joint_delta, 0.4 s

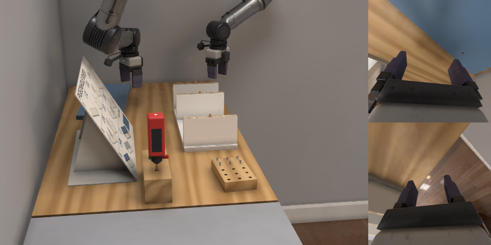R joints 1 54 -74 117 15 -64 72, 141 -252 879, 1 0 -100, 3 -100 0, 60. L joints 21 16 -67 87 26 -82 -48, 345 34 875, 0 0 -100, 95 -33 0, 94. Torso joints 685. Base. Camera -1131 1452 1477, 61 -71 -36, -76 -65 -1

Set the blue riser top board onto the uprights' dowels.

L588487495330587592283500 B500500500
